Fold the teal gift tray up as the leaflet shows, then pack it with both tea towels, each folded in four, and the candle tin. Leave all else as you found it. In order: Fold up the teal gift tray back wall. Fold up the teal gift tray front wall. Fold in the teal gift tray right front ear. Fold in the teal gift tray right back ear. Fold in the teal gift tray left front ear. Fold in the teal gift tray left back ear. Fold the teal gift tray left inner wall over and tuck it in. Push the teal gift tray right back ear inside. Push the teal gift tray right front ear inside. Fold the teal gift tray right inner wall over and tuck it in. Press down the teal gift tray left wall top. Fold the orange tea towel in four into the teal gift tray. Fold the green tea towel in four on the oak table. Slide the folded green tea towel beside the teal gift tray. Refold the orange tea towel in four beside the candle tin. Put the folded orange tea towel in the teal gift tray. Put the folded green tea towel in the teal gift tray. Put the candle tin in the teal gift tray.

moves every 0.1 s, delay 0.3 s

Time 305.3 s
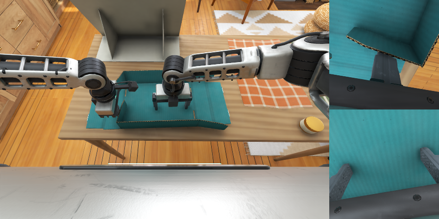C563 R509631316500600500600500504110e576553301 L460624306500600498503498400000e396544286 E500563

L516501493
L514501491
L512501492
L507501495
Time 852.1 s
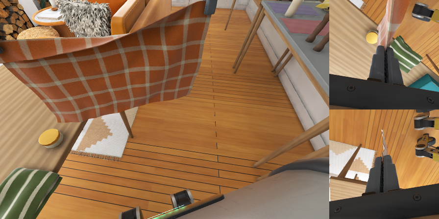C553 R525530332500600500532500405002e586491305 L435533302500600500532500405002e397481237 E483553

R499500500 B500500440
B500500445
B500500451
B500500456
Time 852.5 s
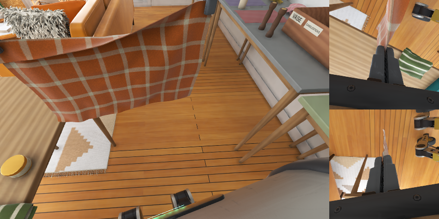C553 R525530332500600500532500405002e587491304 L435533302500600500532500405002e397481237 E483553

L500500499 B500500462
B500500469
B500500476
R499500500 L499500500 B500500482
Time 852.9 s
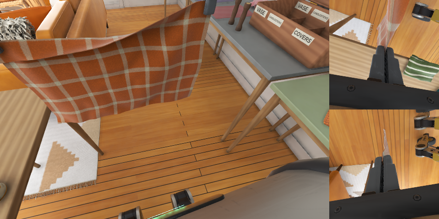C553 R525530332500600500532500405002e587491304 L435533302500600500532500405002e397481238 E483553

B500500489
R499500501 L499500499 B501500495
B506500499
R499500500500499500500 B515500500
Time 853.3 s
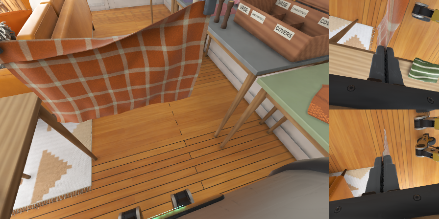C553 R524530332500600500532500405002e588491303 L435533301500600500532500405002e397481239 E483553

B527500500
R500501502 L499501502499500500500 B538500500
B547500500
B554500500
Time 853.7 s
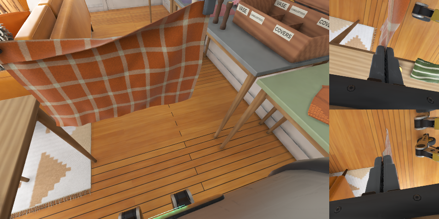C552 R524530332500600500533500405002e588491302 L434533301500600500532500405002e397482238 E483553

L500500501 B560500499
B564500499
B566500500
B566500500
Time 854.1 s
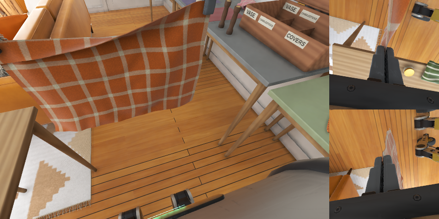C553 R524530332500600500533500406002e589491300 L434533301500600500532500405002e398482237 E483553

B564500500
B560500500
B554500500
B547500499
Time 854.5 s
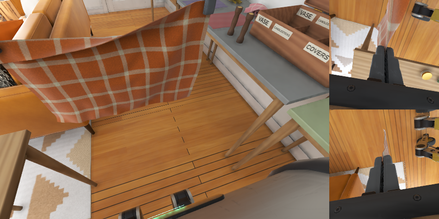C553 R524530332500600500533500405002e589491299 L434533301500600499532500405002e398481236 E483553

B539500499
B529500500
B518500500
hold
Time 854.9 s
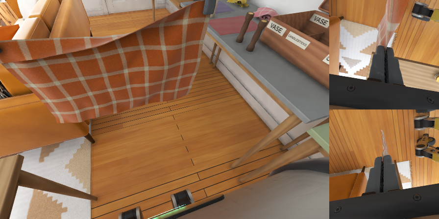C553 R524530332500600500533500405002e589491300 L434533301500600499532499405002e398481237 E483553

B501500504
B499500510
B500500518
B500500525
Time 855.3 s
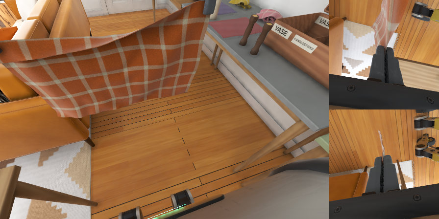C553 R524530332500600500533500405002e588491302 L434533301500600499532499405002e397481240 E483553

R499500500 B501500532
B501500539
B500500545
L499500499500499500500 B500500551
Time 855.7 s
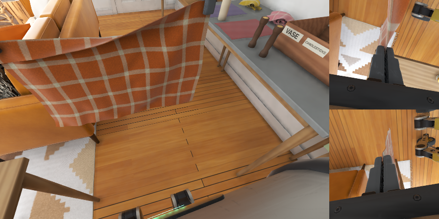C553 R524530332500600500533500405002e589491302 L434533301500600499532500405002e398481241 E483553

B500500557
R499500500 B500500562
B500500567
B500500571
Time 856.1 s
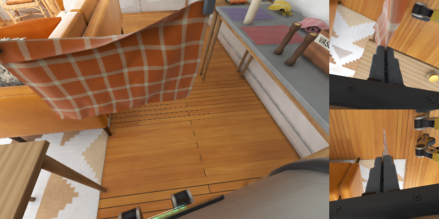C553 R524530332500600500533500405002e590491301 L434533301500600500533500405002e398481242 E483553

B500500575
B500500578
B500500580
B500500582
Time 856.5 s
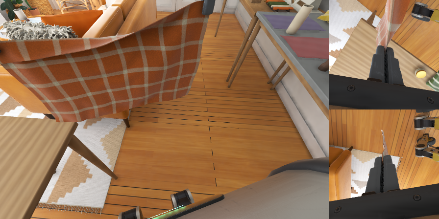C553 R524530332500600500532500405002e590491300 L434533301500600500533500405002e398481242 E483553

B500500583
B500500584
B500500584
B500500583
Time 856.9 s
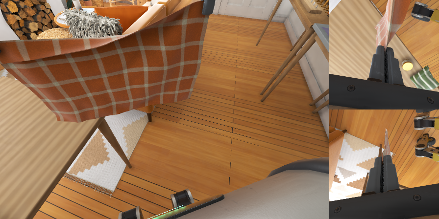C553 R524530332500600500533500405002e590491300 L434533301500600500533500405002e398481243 E483553

B500500581
B500500579
B500500577
B500500574
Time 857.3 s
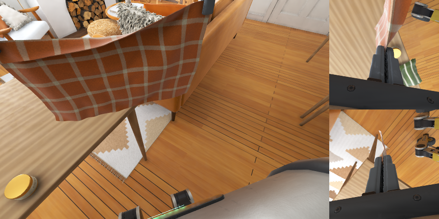C553 R524530332500600500533500405002e590491300 L434533301500600500533500405002e398481243 E483553

B500500570
B500500565
B500500561
B500500555
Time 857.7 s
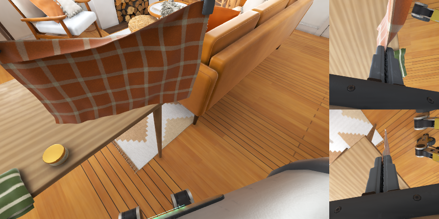C553 R524530332500600500533500405002e590491301 L434533301500600500533500405002e398481242 E483553

B500500549
B500500543
R501500500 B500500537
B500500530
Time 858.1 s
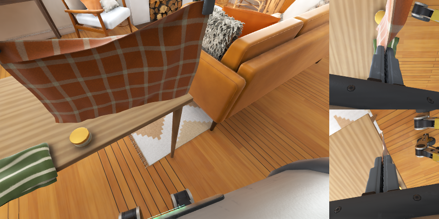C553 R524530332500600500533500405002e589491301 L434533301500600500533500405002e398481241 E483553

L501500501 B500500523
B500500515
R501500500 B500500508
hold
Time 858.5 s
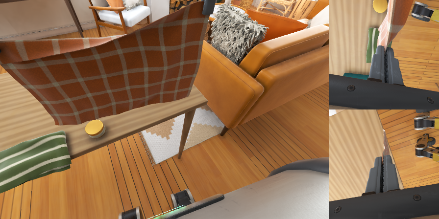C553 R524530332500600500533500405002e589491302 L434533301500600500533500405002e397482240 E483553

hold
hold
hold
hold
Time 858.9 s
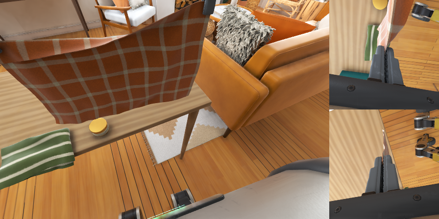C553 R524530332500600500533500405002e588491303 L434533301500600500533500405002e397481240 E483553

hold
hold
hold
hold
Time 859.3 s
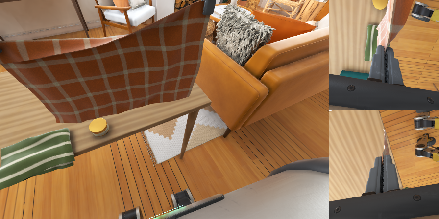C553 R524530332500600500533500405002e588491303 L434533301500600500533500405002e397481240 E483553

hold
hold
hold
hold
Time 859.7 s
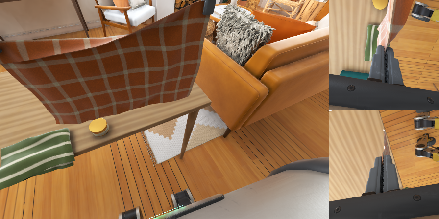C553 R524530332500600500533500405002e588491303 L434533301500600500533500405002e397481240 E483553

hold
R507502502 L507503500
R514505504500499500500 L514505501500499500500
R517506506500498500500 L517506501500498500500
R516506506 L516506501
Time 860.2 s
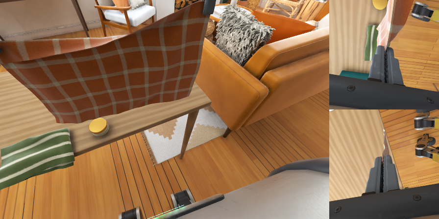C553 R524530332500600500533500405002e588491303 L435533301500600500533500406002e397481240 E483553

R515506505500499500500 L516506501500499500500
R516506505500499500500 L517506502500499500500
R516506505500498500500 L517506502500498500500e509495507
R516505506 L516507501e509495506
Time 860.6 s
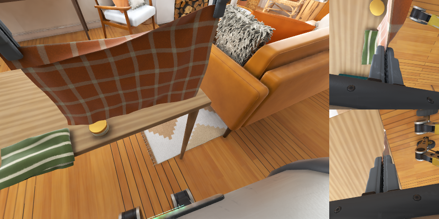C553 R531533335500600500534500406002e593494302 L442536302500600500534500406002e400481243 E483553

R516505505500499499500 L516506500e509496506
R516506505500499500500 L517506500500499499500
R516506505500498500500 L516506500500498499500
R515505505 L516507501500498500500
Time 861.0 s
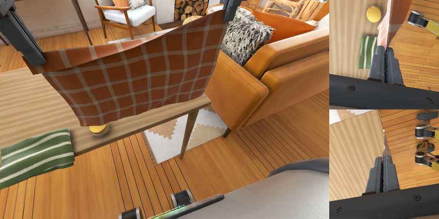C553 R538535337500600500536500407002e597498300 L449539302500600499536500407002e403479246 E483553

R515505505500499500500 L516507501
R516505506500499500500 L516506501501499500500
R517505506500499500500 L516505501501498500500
R516506505500498500500 L516506501e512496508
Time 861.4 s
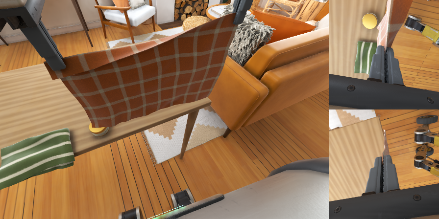C553 R545537339500600500538500407002e601501299 L456542303500600499538499408002e407478249 E483553

R516506505 L517506501500499500500e513497508
R516506505 L517506501500498500500e512498508
R516506505500499499500 L516506501e512499508
R515506505 L515507501e511499508
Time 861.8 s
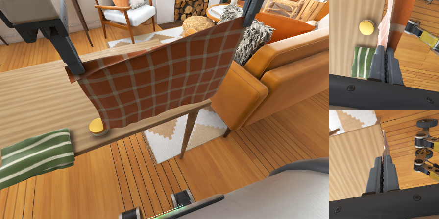C553 R552540341500600500540500408002e605504297 L463544303500600500540500408002e412477253 E483553

R511509501500499500500 L512509499500499499500e508500506
R508511496 L509512496
R507513494 L507513494
R507513494 L506514494
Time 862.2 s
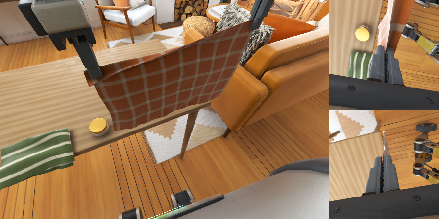C553 R559543343500600500541500409002e608507295 L470547303500600500541500409002e417476256 E483553

R507514494 L506514494
R506514494 L506514494
R506514495 L506513494
R507514495 L506514494
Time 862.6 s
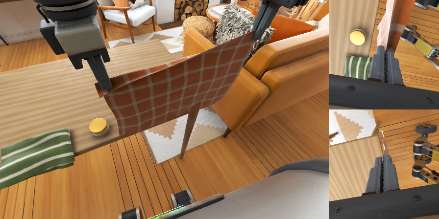C553 R562548341500600500541500409002e611510293 L473553301500600500542500409002e418477258 E483553

R507513494 L506514494e507500504
R506513495 L506514495e508499504
R504514498 L503514498
R501515502 L500515502
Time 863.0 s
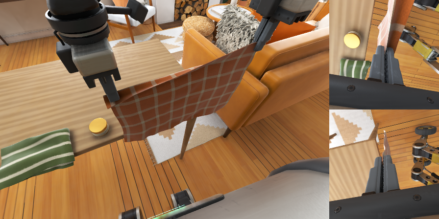C553 R565555339500600500541500409002e615514290 L476559298501600500542500409002e420478260 E483553

R499516504 L499516504
R499516505e499499501 L498515505
R499515504 L499515504
R498514504 L498515504
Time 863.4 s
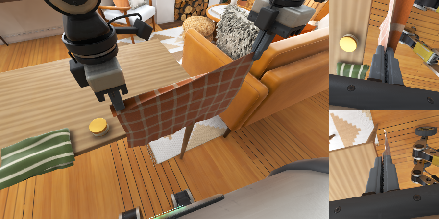C553 R566561338500600500541500409002e616517288 L477566298500600500542500409002e422479263 E483553

R499516504 L499515504
R499515505 L498515505e505505507
R496510509 L496510509
R494505514 L494505513
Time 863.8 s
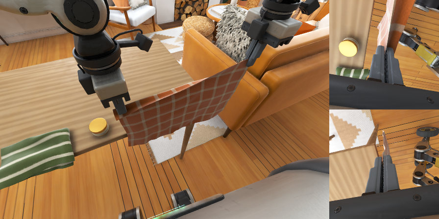C553 R565568340500600500541500409002e616517289 L476572300501600500542500409002e423482266 E483553

R493503516 L492503515
R493502516 L492502515
R493502516 L493502515
R493503516 L493503516
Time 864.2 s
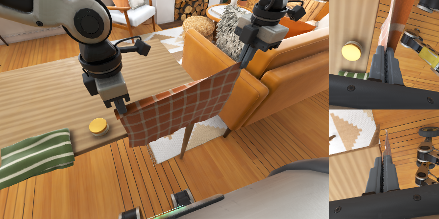C553 R563572345500600500541500409002e614517292 L475576304501600500542500409002e423485269 E483553

R493503516 L492504516
R493503515 L492503516e501506505
R492502515 L491502516e502504504
R492502515 L491502515
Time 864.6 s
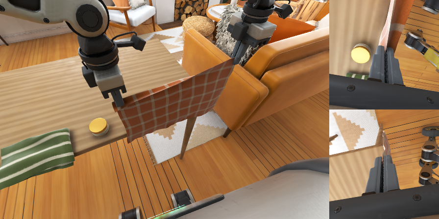C553 R560573352500600500541499409002e609515297 L472577311501600500542500409002e422488271 E483553

R491501515 L491501515
R491501515 L491501515
R491501515 L491501515
R491501515 L491501515
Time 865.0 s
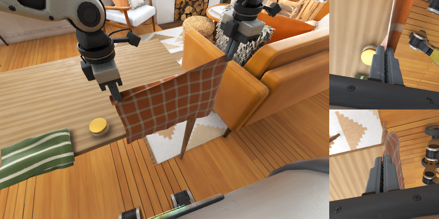C553 R557574358500600499541499409002e603514302 L468579318501600500542500409002e422491273 E483553

R492501515 L491501514
R492502514 L491502514
R492502514e485496508 L491502513
R492502513e485497508 L492503512
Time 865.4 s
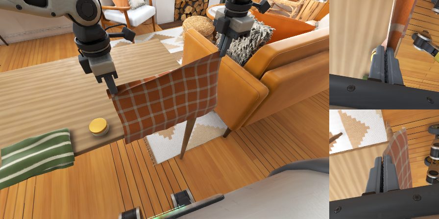C553 R553574365500600500541500409002e597514307 L464579325501600500542500409002e421494274 E483553

R492503512 L492503512
R492504512 L492504512e498512505
R492504512 L491503512e497513505
R492503512 L491503512
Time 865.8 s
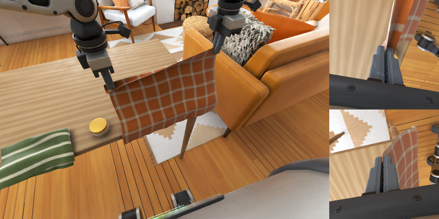C553 R549575370500600500541500409002e591513311 L460580330501600500542500409002e420498276 E483553

R492504512 L492503512
R492504512 L493504511
L496502507
R499500502
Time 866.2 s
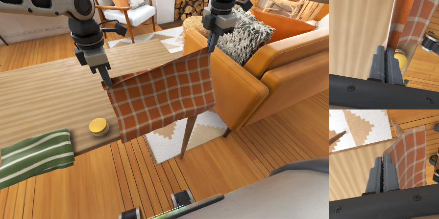C553 R546577376500600500541500409002e584514314 L457581336501600500542500409002e419502278 E483553

L500499500
hold
hold
hold
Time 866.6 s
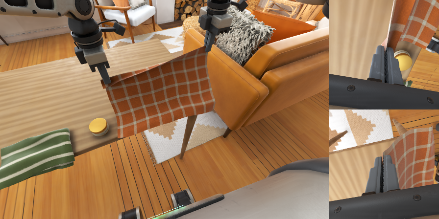C553 R544578378500600500541500409002e580515316 L455582338500600500542500409002e420505279 E483553

R500500500
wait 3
R499498502 L500500501
R499496504
R498495505 L499501502
R498496505 L499501502
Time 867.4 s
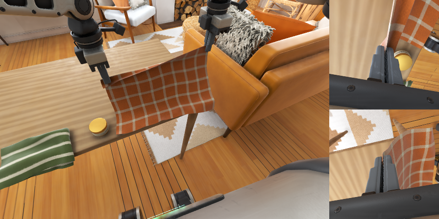C553 R544578378500600500541500409002e580515316 L455582338500600500542500409002e420505279 E483553

R498496505 L500500502
R498496504 L500500502500500501500
R498496504 L500500502
R499496505 L499500502
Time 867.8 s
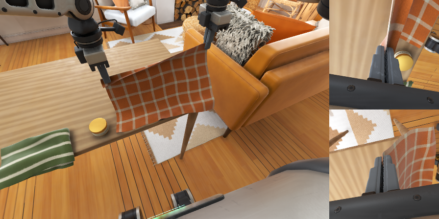C553 R543576380500600500541500409002e578515317 L455582339501600500542500409002e420505279 E483553

R499496505 L499500502
R498496504
R499498503
R500499501 L500500500
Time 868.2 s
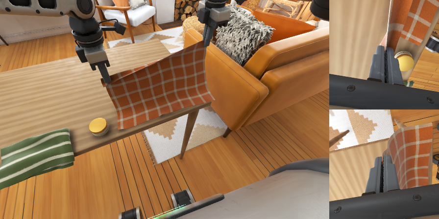C553 R542574382500600500541500409002e575515318 L455582340500600500542500409002e421505280 E483553

hold
hold
hold
hold
hold
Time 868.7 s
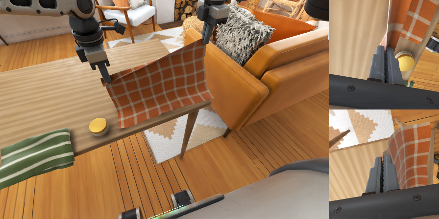C553 R542573383500600500541500409002e573515318 L455582340500600500542500409002e421506280 E483553

R501505500 L499504502
R500510500 L498508503
R500513500 L498511504
R500513500 L498510504
R500513500 L497509504
R500513500 L497509504
R500513500 L498510504
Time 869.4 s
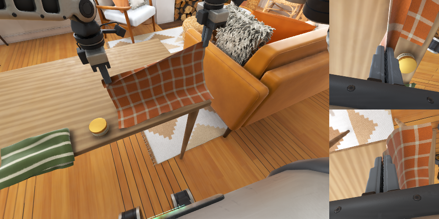C553 R542576383500600500541500409002e573516319 L454585341500600500542500409002e422508281 E483553

R500512499 L498510504
R501511497501500500500 L499509501e503502502
R502510495503500501500 L501508497
R502510494503500502500 L501508496500500500500
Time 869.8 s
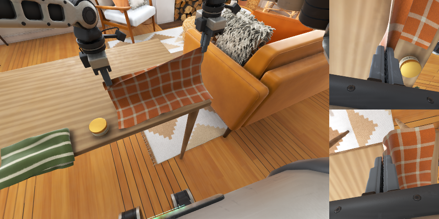C553 R542582383500600500541500409002e574519319 L453589343500600500542500409002e422511282 E483553

R502509494503500502500 L500509496e495508500
R502510493503500501500 L500509497e495509500
R502509493503500501500 L501508496e496507500
R503507493503499502500 L502506495
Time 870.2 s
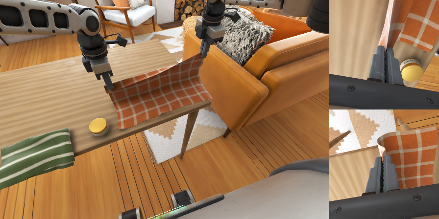C553 R542587381499600503541503409002e578520318 L453593342500600500541500409002e423513282 E483553

R503505492503499502500 L503504494
R504505491504500501500 L503503494
R504505491504500501500 L502503494
R503505491503500502500 L502504494
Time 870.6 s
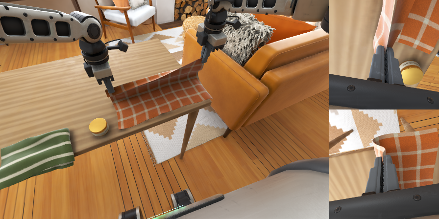C553 R543591378497600507541508409002e584521316 L454596341500600500542500409002e421515282 E483553

R503504492503500502500 L502504493
R503504492504500502500 L502503493
R503505492504500502500 L502503493
R504506492503500502500e512499492 L502503493499500499500
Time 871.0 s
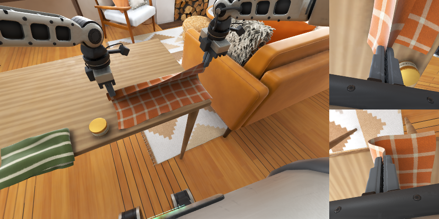C553 R545593374495599513541514410002e591521312 L455598338500600500542500409002e420515282 E483553

R504507491503500502500e510498493 L503503493498500499500
R503507492504500502500e512502492 L503504493498500499500
R503506492504500501500e511502492 L503504492498500499500
R503506492504500501500 L502504493498500499500
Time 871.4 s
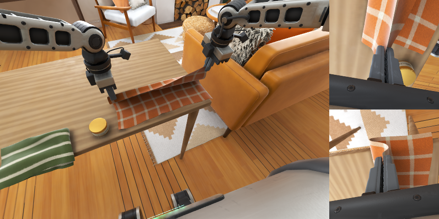C553 R546595371492598518541520411002e597521309 L456600335500600499541499409002e418515281 E483553

R502507492504500502500 L502504493497500499500
R503507492503500502500 L503504493497500499500
R503508492503500502500 L503504493498500499500
R503508492504500502500 L503505493497500499500
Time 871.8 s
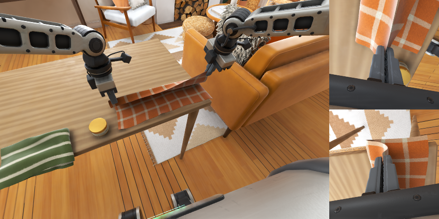C553 R547598367490597524540526412002e601521306 L457601332502600497541496409002e418515281 E483553

R503509491504500502500 L503505493496500498500
R503510492504500502500 L503505492496500498500
R503510492504500502500 L503505492496499498500
R503510492504500502500 L503506492496499498500
